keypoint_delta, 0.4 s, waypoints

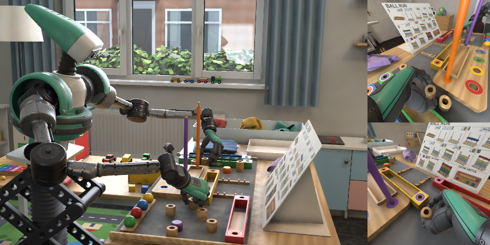R 39 518 1349, -10 85 52, 98 0 19, 15, tips 16 26 124, 16 65 125, 7 45 63, -10 43 56, -22 42 51. L 99 500 1807, -39 85 -36, -68 0 74, 41, tips 15 -19 124, 24 -75 126, 7 -75 125, -10 -40 66, -21 -39 60. Base. Camera 549, 0 19 98, 100 -1 0

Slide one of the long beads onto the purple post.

R500500499513499504486499499t501511497i502490497m500500500r500499500l501499501 L499504501505499494500499501t500500500i500500500m500500500r500500500l500500500 B500500500
